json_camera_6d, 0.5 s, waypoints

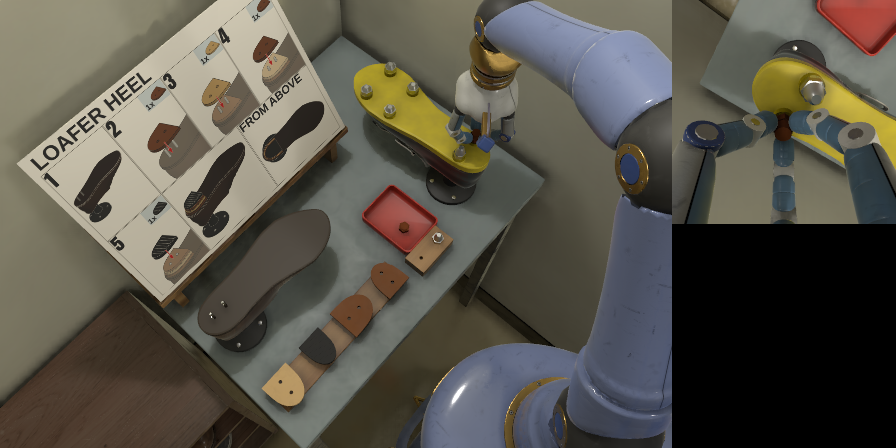R 220 -144 974, 6 40 92, -79 -54 29, 13, tips 0 -15 146, 12 7 146, -13 7 146. Base. Camera 1008, -5 -40 -92
{"arm": {"position": [0.220, -0.144, 0.974], "rotation": [-0.608, 0.742, -0.281, -0.791, -0.540, 0.288], "gripper": 0.013, "thumb": [0.000, -0.015, 0.146], "index": [0.012, 0.007, 0.146], "middle": [-0.013, 0.007, 0.146]}, "base": [0.000, 0.000, 0.000]}

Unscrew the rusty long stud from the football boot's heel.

{"arm": {"position": [0.220, -0.143, 0.975], "rotation": [-0.610, 0.741, -0.279, -0.790, -0.541, 0.288], "gripper": 0.020, "thumb": [0.000, -0.018, 0.146], "index": [0.016, 0.009, 0.147], "middle": [-0.016, 0.009, 0.146]}, "base": [0.000, 0.000, 0.000]}
